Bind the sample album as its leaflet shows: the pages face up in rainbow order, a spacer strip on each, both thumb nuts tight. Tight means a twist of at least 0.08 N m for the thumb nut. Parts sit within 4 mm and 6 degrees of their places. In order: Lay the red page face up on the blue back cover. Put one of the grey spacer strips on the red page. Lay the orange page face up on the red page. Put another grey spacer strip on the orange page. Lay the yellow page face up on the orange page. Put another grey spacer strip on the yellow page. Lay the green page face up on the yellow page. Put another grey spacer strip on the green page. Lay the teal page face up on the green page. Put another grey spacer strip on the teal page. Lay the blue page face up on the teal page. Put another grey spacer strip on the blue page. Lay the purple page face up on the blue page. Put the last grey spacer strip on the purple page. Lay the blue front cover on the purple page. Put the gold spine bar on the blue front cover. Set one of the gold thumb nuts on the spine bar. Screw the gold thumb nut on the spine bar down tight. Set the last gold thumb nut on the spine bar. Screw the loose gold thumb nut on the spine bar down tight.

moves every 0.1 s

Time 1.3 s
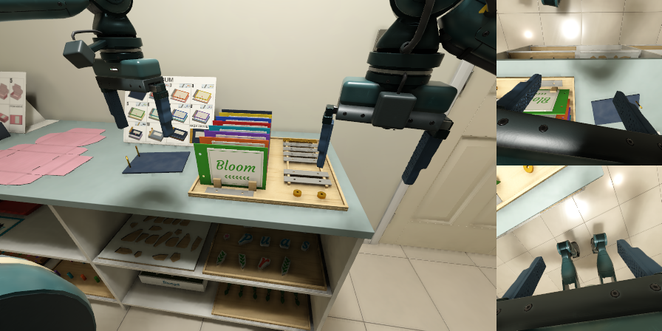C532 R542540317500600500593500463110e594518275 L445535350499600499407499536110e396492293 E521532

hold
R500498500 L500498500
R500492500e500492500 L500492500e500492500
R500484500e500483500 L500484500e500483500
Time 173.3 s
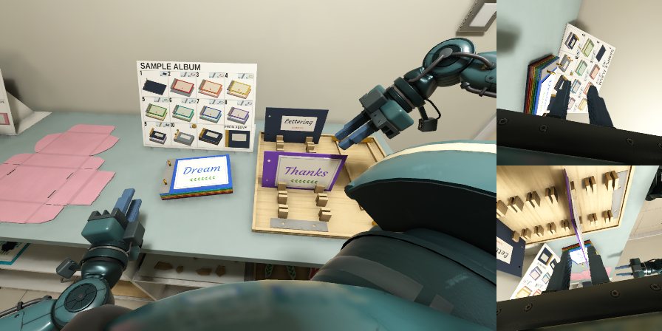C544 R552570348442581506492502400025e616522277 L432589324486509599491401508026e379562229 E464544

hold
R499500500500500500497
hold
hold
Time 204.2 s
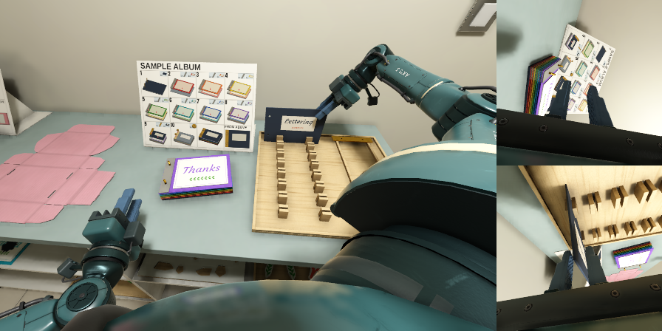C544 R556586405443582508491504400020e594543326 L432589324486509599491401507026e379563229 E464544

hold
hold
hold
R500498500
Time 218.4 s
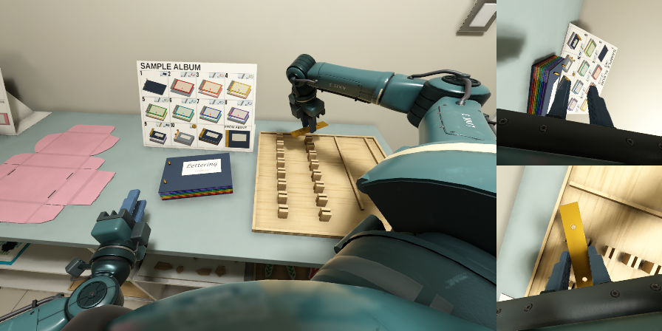C544 R549593398533593518550500413027e583539335 L433591325485509599491401508026e380566229 E464544

R455501485500482500500 L497495498
R453501485500481500500
R452501484500481500500
R450500482500482500500
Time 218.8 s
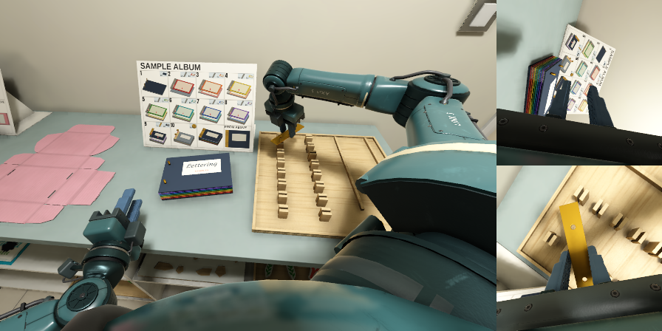C544 R529594392527593526571499430027e578540338 L432590324485509599491401508026e380565228 E464544

R448499481500482500500e478500511
R447498481499482501500e474497512
R446498481499482501500e471498512
R447499482500482500500e469501511
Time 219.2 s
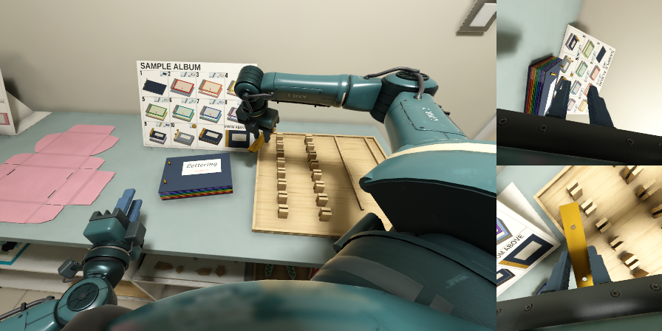C544 R507593384519593532587499451027e567539343 L432589324485509599491401508026e380565228 E464544

R448500483500483500500
R449501483500484500500
R449502482500484501500
R449504481500484501500
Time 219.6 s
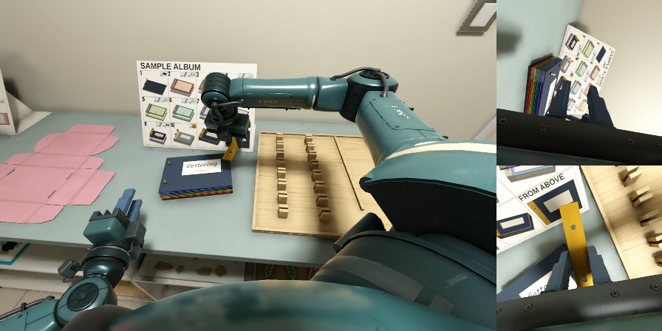C544 R485594377510593535596499473027e553541347 L432590324485509599491401508026e380565228 E464544

R450506480500485500500
R449508480500486500500
R448509481500487500500
R448510483500487500500
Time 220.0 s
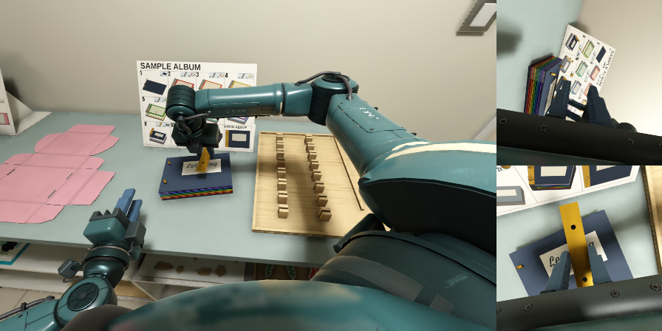C544 R463597369503593537600499494027e536543347 L432590324485509598491401508026e380565228 E464544

R450510484500488501500
R457509485500490501500
R465507488500492501500
R477504492501494500500
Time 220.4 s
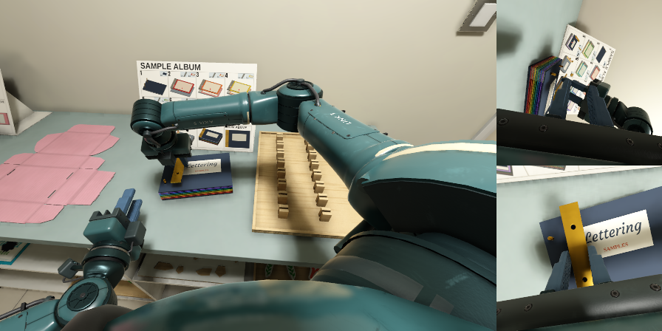C544 R444601363497593536600499509027e521545345 L432590324485509598491401508026e380565228 E464544

R487502495
R494501498500499500500
R498500499
R499499500500499501500
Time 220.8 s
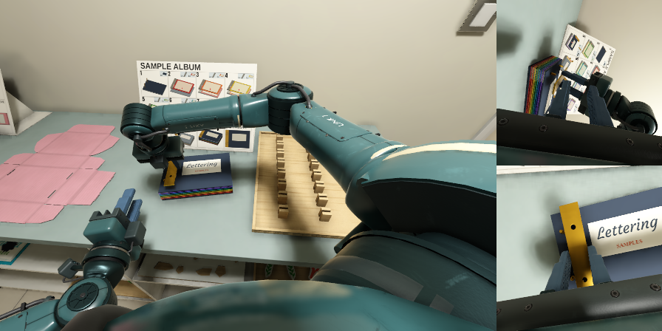C544 R441602362496593537599499512027e518545344 L432590324485509599491401508026e380565228 E464544

hold
R500500500500500500500
hold
hold
